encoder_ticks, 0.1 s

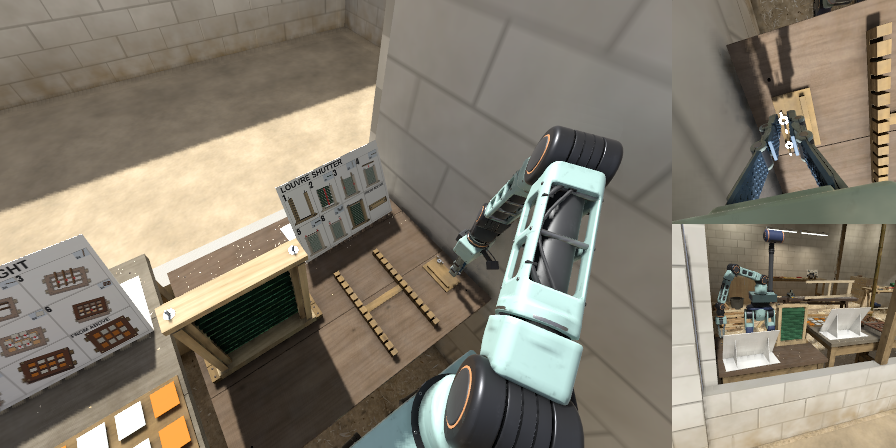R joints 59 67 0 91 0 21 -59, 296 -434 63, 1 -1 -100, -1 100 -1, 14. Torso joints 453. Base. Camera 112 182 948, 50 -34 -79, -54 -84 1
2717,2813,2051,3083,2044,2291,1379,14,453,0,0,2048

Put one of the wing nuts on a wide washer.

2710,2802,2050,3097,2046,2287,1384,0,454,0,0,2048
